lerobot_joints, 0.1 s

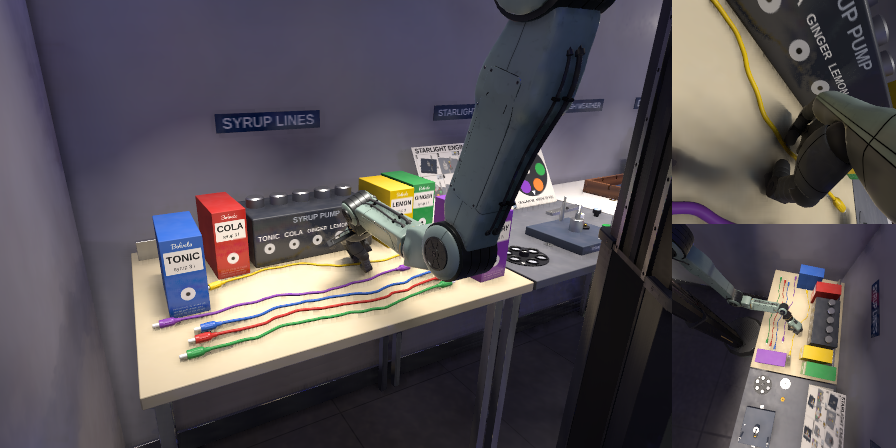R joints 49 11 82 -25 -58 5, 394 -486 849, -30 -22 -93, 58 -82 0, 13, tips 23 34 127, 24 78 128, 8 53 87, -13 49 78. Torso joints 767. Base. Camera 193 595 1364, 24 -91 -33, -97 -25 -1
{"j1.pos": 49.3, "j2.pos": 10.9, "j3.pos": 82.0, "j4.pos": -24.6, "j5.pos": -57.7, "j6.pos": 4.8, "grip.pos": 11, "thumb_x.pos": 22.6, "thumb_y.pos": 33.6, "thumb_z.pos": 127.0, "index_x.pos": 23.6, "index_y.pos": 77.9, "index_z.pos": 128.1, "middle_x.pos": 8.3, "middle_y.pos": 52.5, "middle_z.pos": 87.3, "ring_x.pos": -13.1, "ring_y.pos": 48.7, "ring_z.pos": 77.8, "t1.pos": 767.3, "forward.pos": 0.0, "left.pos": 0.0, "turn_left.pos": 0.0}

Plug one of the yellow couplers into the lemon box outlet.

{"j1.pos": 49.3, "j2.pos": 10.9, "j3.pos": 82.3, "j4.pos": -24.6, "j5.pos": -58.0, "j6.pos": 4.6, "grip.pos": 0, "thumb_x.pos": 23.6, "thumb_y.pos": 47.6, "thumb_z.pos": 122.0, "index_x.pos": 25.6, "index_y.pos": 64.9, "index_z.pos": 123.1, "middle_x.pos": 8.3, "middle_y.pos": 52.5, "middle_z.pos": 83.3, "ring_x.pos": -13.1, "ring_y.pos": 48.7, "ring_z.pos": 73.7, "t1.pos": 767.4, "forward.pos": 0.0, "left.pos": 0.0, "turn_left.pos": 0.0}
